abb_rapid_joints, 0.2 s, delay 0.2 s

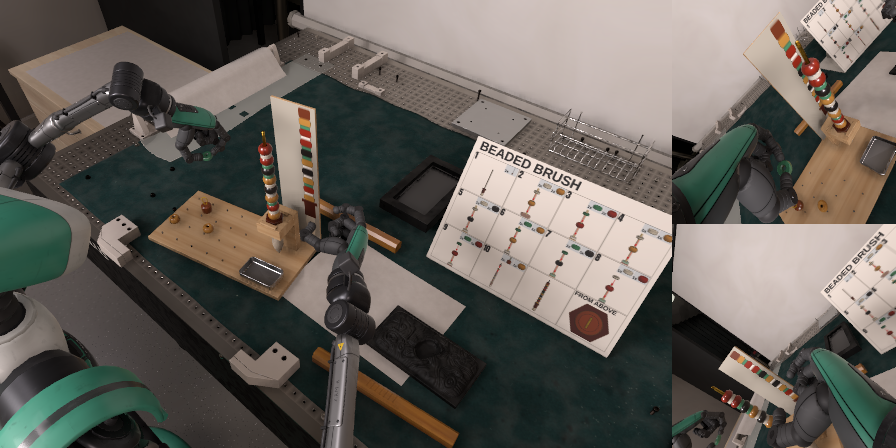R joints 58 76 -41 116 -47 13 -139, 568 -154 1075, 13 99 0, 99 -13 0, 28, tips 16 17 107, 16 77 108, 6 44 74, -10 40 66, -22 39 60. L joints 106 47 -59 107 74 -94 42, 545 144 1063, 0 0 -100, -98 22 0, 8, tips 18 -31 106, 18 -63 108, 6 -45 65, -10 -42 58, -22 -41 52. Torso joints 157. Base. Camera 116 -598 1706, 52 47 -72, 66 -75 -1
T_ROB_R: MoveAbsJ [58.2,75.6,-40.7,116.4,-47.4,13.1,-139.0], vmax, fine, tool0;
T_ROB_R: g_MoveTo 28.2;
T_ROB_R: Set_thumb [15.7,17.1,106.7];
T_ROB_R: Set_index [16.4,76.7,107.8];
T_ROB_R: Set_middle [6.5,43.9,74.4];
T_ROB_R: Set_ring [-10.2,40.1,65.7];
T_ROB_R: Set_little [-21.6,38.7,59.6];
T_ROB_L: MoveAbsJ [106.1,47.3,-59.3,106.8,74.3,-94.2,41.9], vmax, fine, tool0;
T_ROB_L: g_MoveTo 8.0;
T_ROB_L: Set_thumb [17.6,-30.7,106.4];
T_ROB_L: Set_index [17.9,-62.6,107.8];
T_ROB_L: Set_middle [6.4,-44.7,64.7];
T_ROB_L: Set_ring [-9.8,-41.8,57.6];
T_ROB_L: Set_little [-21.7,-41.0,52.1];
Set_torso [157.2];
Set_base [0.0,0.0,0.0];

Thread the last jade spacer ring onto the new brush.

T_ROB_R: MoveAbsJ [58.2,75.6,-40.7,116.4,-47.3,13.1,-139.1], vmax, fine, tool0;
T_ROB_R: Set_thumb [15.6,17.1,106.7];
T_ROB_R: Set_index [16.9,76.9,107.9];
T_ROB_R: Set_middle [6.5,43.9,73.7];
T_ROB_R: Set_ring [-10.2,40.1,65.8];
T_ROB_R: Set_little [-21.4,38.8,59.7];
T_ROB_L: MoveAbsJ [117.8,32.8,-61.2,91.2,74.4,-101.1,44.2], vmax, fine, tool0;
T_ROB_L: g_MoveTo 0.0;
T_ROB_L: Set_thumb [17.6,-34.5,104.4];
T_ROB_L: Set_index [18.7,-57.8,105.7];
T_ROB_L: Set_middle [6.4,-44.8,64.7];
T_ROB_L: Set_ring [-9.9,-41.9,57.5];
T_ROB_L: Set_little [-21.3,-40.6,52.3];
Set_base [0.0,0.1,0.0];
